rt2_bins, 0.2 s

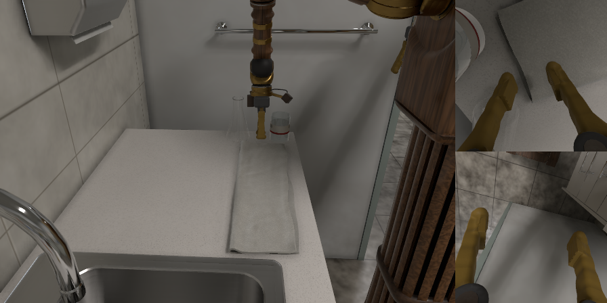R 363 23 256, -1 0 -100, 0 100 0, 100. L 319 478 57, -19 -2 -98, -98 0 19, 39. Camera -712 521 538, 88 6 -47, 6 -100 -1

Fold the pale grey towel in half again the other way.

0 128 128 128 128 128 128 0 130 128 118 128 126 127 156
